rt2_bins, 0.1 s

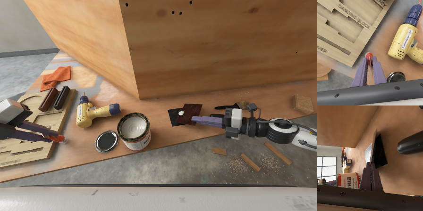R 393 -165 949, 42 79 -44, -21 -39 -90, 0. L 302 409 979, 16 -12 -98, 79 -57 20, 15. Base. Head 0 52. Camera 145 0 1364, 62 0 -78, 0 -100 0

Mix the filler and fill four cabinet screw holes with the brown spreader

0 125 123 128 128 128 128 255 129 129 128 128 128 93 233 128 128 128 128 128
